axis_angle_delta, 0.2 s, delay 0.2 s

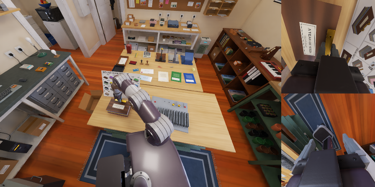R 253 -417 307, 1 -1 -100, -56 -83 0, 94. L -168 634 90, 0 0 -100, 39 92 0, 21. Base. Head 80 53. Camera -49 74 921, 10 59 -80, 99 -17 0

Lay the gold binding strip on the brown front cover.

right position: 0.0 0.0 0.0; rotation: -0.21 0.98 -0.02 0.1
left position: 0.0 0.0 -0.3; rotation: 0.51 -0.85 0.12 0.1; gripper: 0.0
base: 0.0 0.0 0.0
